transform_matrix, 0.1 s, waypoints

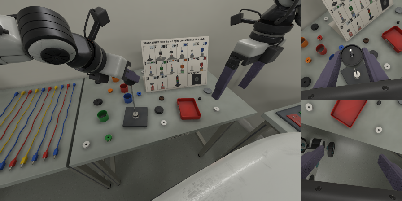R 304 -422 231, 0 0 -100, 0 -100 0, 128. L 501 -117 253, 46 -54 -71, -77 -64 0, 49. Base. Head -25 46. Camera 143 -35 496, 63 -30 -72, -43 -90 0
right matrix: 1.000 0.000 0.000 0.304 0.000 -1.000 0.000 -0.422 0.000 0.000 -1.000 0.231; gripper: 0.128
left matrix: 0.454 -0.766 0.455 0.501 -0.540 -0.643 -0.544 -0.117 0.709 0.001 -0.705 0.253; gripper: 0.049
base: 0.000 0.000 0.000
head: -0.442 0.799

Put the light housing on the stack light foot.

left matrix: 0.458 -0.766 0.451 0.501 -0.543 -0.643 -0.541 -0.117 0.704 0.003 -0.710 0.234; gripper: 0.046
